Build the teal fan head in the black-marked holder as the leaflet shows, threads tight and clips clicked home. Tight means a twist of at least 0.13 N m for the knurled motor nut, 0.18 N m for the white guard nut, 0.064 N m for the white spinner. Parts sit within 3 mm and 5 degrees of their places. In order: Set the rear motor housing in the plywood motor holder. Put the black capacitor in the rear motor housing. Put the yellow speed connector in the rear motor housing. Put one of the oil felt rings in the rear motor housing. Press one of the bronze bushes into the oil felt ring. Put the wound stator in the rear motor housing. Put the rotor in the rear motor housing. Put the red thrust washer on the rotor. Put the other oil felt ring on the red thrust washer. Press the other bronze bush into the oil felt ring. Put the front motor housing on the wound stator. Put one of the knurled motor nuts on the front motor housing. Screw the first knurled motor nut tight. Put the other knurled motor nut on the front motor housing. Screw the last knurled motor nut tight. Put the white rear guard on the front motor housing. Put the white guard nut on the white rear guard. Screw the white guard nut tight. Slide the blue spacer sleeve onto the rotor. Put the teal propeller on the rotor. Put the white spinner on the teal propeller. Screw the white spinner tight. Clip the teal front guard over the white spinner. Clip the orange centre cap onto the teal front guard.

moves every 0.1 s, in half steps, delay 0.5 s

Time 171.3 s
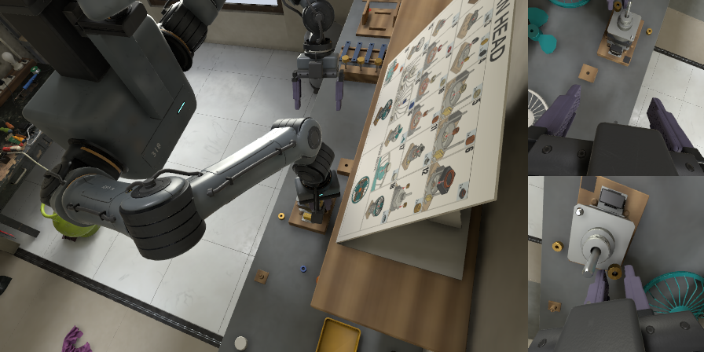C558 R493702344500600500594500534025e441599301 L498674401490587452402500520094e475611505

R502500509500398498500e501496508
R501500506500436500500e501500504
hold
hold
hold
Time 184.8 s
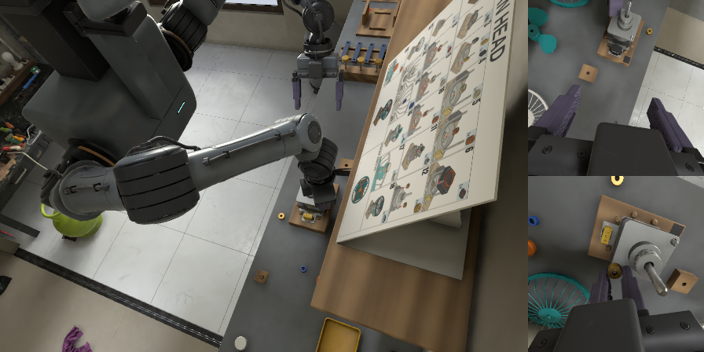C558 R494702347500600501488499599017e441593309 L498674401490587452402500520094e476611505

R499500494500572500500
R498500491500602500500
R498500491500610500500e501524474
R495500493500610500500e500522478
R493500495500610500500
R492498497500610500500
R492498499500610500500e502524480
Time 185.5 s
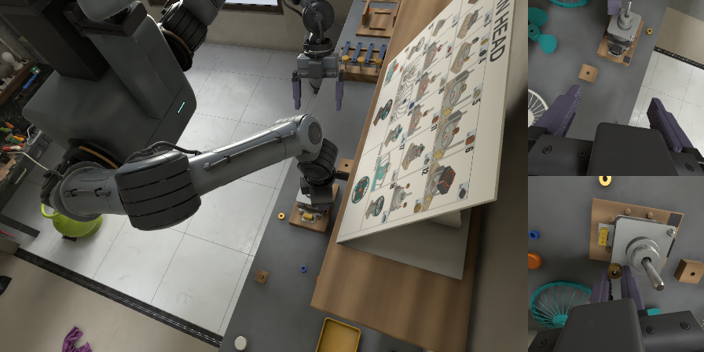C558 R494702346500600501524499597017e441596305 L498674401490587452402500520094e476611505

R492498501500610500500e501522484
R491498502502612500500e501524484
R491498504502612500500e501522486
R493498507502610500500e501510494
R495498505502584500514e500500500
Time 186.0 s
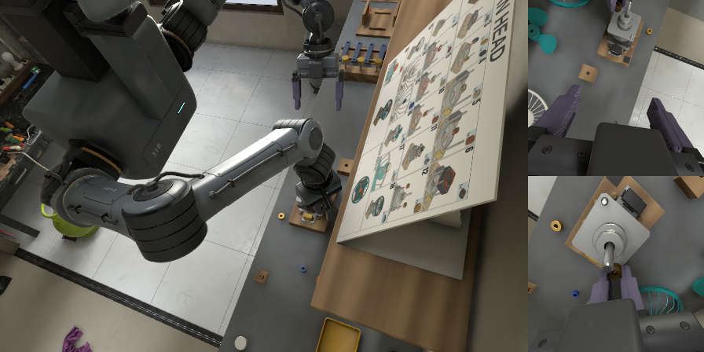C558 R492702344501600500597499526017e441603298 L498674401490587452402500520094e475611505

R497498504502540500508
hold
hold
hold
hold
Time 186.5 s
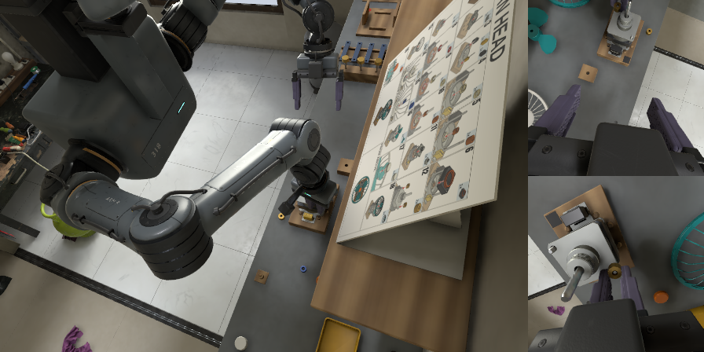C558 R490702345500600499571499429017e441607295 L498674401490587452402500520094e475611505

R502500498500474500500
R505500497500428500500
R507500495500398500500e499474516
R509500496500392500500
R511500498500390500500e498472522
